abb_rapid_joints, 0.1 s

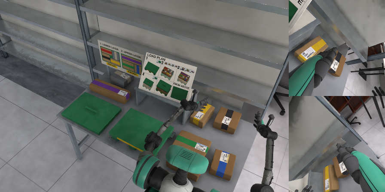R joints 103 41 -50 69 93 -58 81, 767 -161 331, 19 96 -22, 87 -27 -42, 29, tips 56 104 74, 26 141 100, 5 153 102, -17 145 97, -39 121 87. L joints 88 22 -27 85 52 -77 106, 743 71 308, 32 -91 -28, -75 -42 51, 29, tips 56 -104 74, 26 -141 100, 5 -153 102, -17 -145 97, -40 -122 85. Torso joints 80. Base. Camera -525 -250 1643, 59 41 -70, 55 -84 -3
T_ROB_R: MoveAbsJ [103.4,41.3,-50.2,69.3,92.5,-58.2,81.1], vmax, fine, tool0;
T_ROB_R: g_MoveTo 28.6;
T_ROB_R: Set_thumb [55.7,103.6,74.4];
T_ROB_R: Set_index [26.3,141.1,100.1];
T_ROB_R: Set_middle [4.8,153.2,101.9];
T_ROB_R: Set_ring [-17.3,144.6,97.3];
T_ROB_R: Set_little [-39.3,121.5,87.2];
T_ROB_L: MoveAbsJ [88.3,22.3,-27.5,84.7,52.3,-77.2,106.0], vmax, fine, tool0;
T_ROB_L: g_MoveTo 28.7;
T_ROB_L: Set_thumb [55.7,-103.5,74.3];
T_ROB_L: Set_index [26.3,-141.2,100.0];
T_ROB_L: Set_middle [4.8,-153.3,101.9];
T_ROB_L: Set_ring [-17.3,-144.8,97.3];
T_ROB_L: Set_little [-39.9,-122.3,84.9];
Set_torso [80.0];
Set_base [0.0,0.0,0.0];

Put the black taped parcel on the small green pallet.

T_ROB_R: MoveAbsJ [100.8,36.8,-53.1,67.3,85.9,-49.7,85.1], vmax, fine, tool0;
T_ROB_R: g_MoveTo 28.3;
T_ROB_R: Set_thumb [56.2,103.5,74.6];
T_ROB_R: Set_index [26.6,142.9,97.4];
T_ROB_R: Set_little [-40.5,124.2,83.3];
T_ROB_L: MoveAbsJ [89.8,17.2,-30.6,75.0,47.1,-71.0,105.8], vmax, fine, tool0;
T_ROB_L: g_MoveTo 28.3;
T_ROB_L: Set_thumb [56.3,-103.5,74.5];
T_ROB_L: Set_index [26.5,-142.9,97.4];
T_ROB_L: Set_ring [-17.2,-144.9,97.2];
T_ROB_L: Set_little [-40.0,-122.3,84.9];
